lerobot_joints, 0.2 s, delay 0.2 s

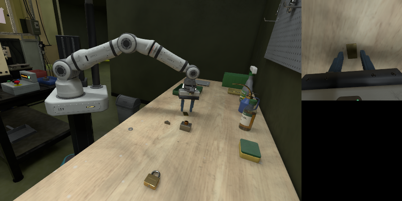R joints -66 61 55 0 64 86, 353 656 34, 0 0 -100, -34 -94 0, 42. Torso joints 537. Camera 1048 187 409, -88 30 -38, 31 95 5
{"j1.pos": -66.0, "j2.pos": 61.5, "j3.pos": 54.5, "j4.pos": -0.3, "j5.pos": 64.2, "j6.pos": 86.2, "grip.pos": 38, "t1.pos": 537.2}

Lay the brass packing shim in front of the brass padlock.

{"j1.pos": -66.0, "j2.pos": 62.7, "j3.pos": 55.2, "j4.pos": -0.3, "j5.pos": 62.3, "j6.pos": 86.2, "grip.pos": 38, "t1.pos": 537.2}
